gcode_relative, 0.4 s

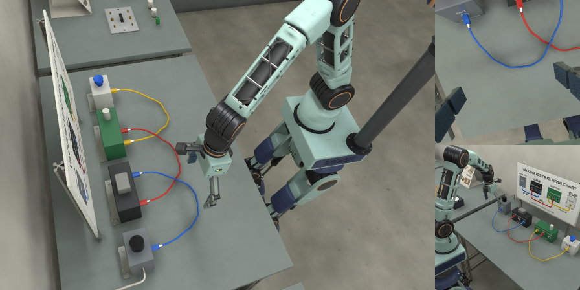R 488 189 232, 14 1 -99, 11 -99 0, 138. Camera 642 589 1061, -24 -52 -82, -96 24 13

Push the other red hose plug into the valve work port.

M2
